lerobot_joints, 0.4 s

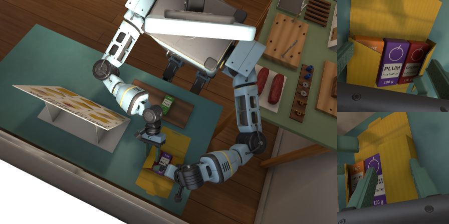R joints 97 5 -81 93 -152 67 90, 568 134 58, 62 41 -67, 15 -90 -41, 48. L joints 94 43 -56 84 -94 85 44, 600 235 69, 9 -40 -91, 15 -90 40, 110. Torso joints 353. Base. Camera 730 220 1069, -36 -13 -93, -54 84 9
{"right_j1.pos": 96.9, "right_j2.pos": 5.3, "right_j3.pos": -81.3, "right_j4.pos": 92.7, "right_j5.pos": -152.2, "right_j6.pos": 67.2, "right_j7.pos": 90.3, "right_grip.pos": 44, "left_j1.pos": 94.5, "left_j2.pos": 42.9, "left_j3.pos": -56.2, "left_j4.pos": 84.4, "left_j5.pos": -94.4, "left_j6.pos": 85.1, "left_j7.pos": 44.2, "left_grip.pos": 100, "t1.pos": 353.2, "forward.pos": 0.0, "left.pos": 0.0, "turn_left.pos": 0.0}

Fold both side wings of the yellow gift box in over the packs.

{"right_j1.pos": 98.4, "right_j2.pos": 3.0, "right_j3.pos": -82.8, "right_j4.pos": 90.6, "right_j5.pos": -151.5, "right_j6.pos": 70.5, "right_j7.pos": 88.5, "right_grip.pos": 44, "left_j1.pos": 95.7, "left_j2.pos": 41.6, "left_j3.pos": -57.9, "left_j4.pos": 84.1, "left_j5.pos": -96.6, "left_j6.pos": 86.5, "left_j7.pos": 46.2, "left_grip.pos": 100, "t1.pos": 353.1, "forward.pos": 0.0, "left.pos": -0.1, "turn_left.pos": 0.0}
